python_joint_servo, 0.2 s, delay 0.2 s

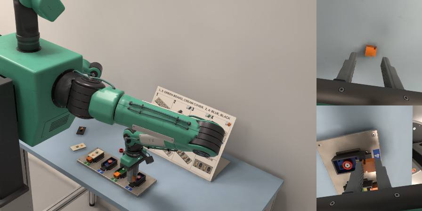R joints 72 69 -122 138 -134 65 -8, 284 -294 64, -1 0 -100, -100 1 1, 21. L joints 69 40 -95 90 -107 72 51, 598 223 57, 0 0 -100, 4 100 0, 44. Torso joints 801. Base. Camera -720 -1057 1126, 72 48 -49, 59 -80 8
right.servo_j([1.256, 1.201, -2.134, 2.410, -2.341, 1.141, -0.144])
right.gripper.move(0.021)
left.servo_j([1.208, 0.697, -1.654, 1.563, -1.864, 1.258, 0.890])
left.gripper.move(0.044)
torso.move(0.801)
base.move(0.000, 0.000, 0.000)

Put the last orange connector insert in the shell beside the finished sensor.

right.servo_j([1.246, 1.195, -2.136, 2.401, -2.354, 1.134, -0.139])
right.gripper.move(0.000)
left.servo_j([1.208, 0.697, -1.655, 1.564, -1.864, 1.258, 0.891])
